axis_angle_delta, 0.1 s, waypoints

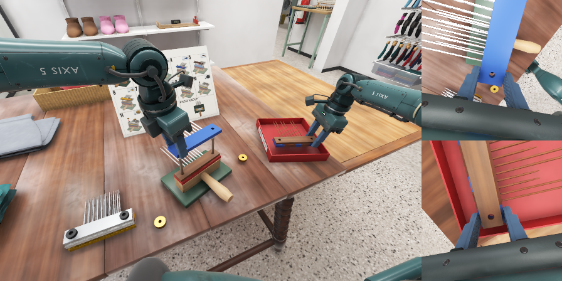R 504 -517 48, 5 20 -98, 97 -24 0, 40. L 454 -38 179, 7 -14 -99, -89 -46 0, 40. Base. Camera 111 -24 489, 73 -21 -65, -28 -96 0

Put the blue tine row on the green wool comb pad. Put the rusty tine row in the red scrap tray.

right position: 0.0 0.0 -1.2; rotation: 0.14 0.04 -0.99 1.4; gripper: 3.0
left position: 0.0 -0.1 -0.2; rotation: -0.79 -0.60 -0.08 0.5; gripper: 3.0
base: 0.0 0.0 0.0
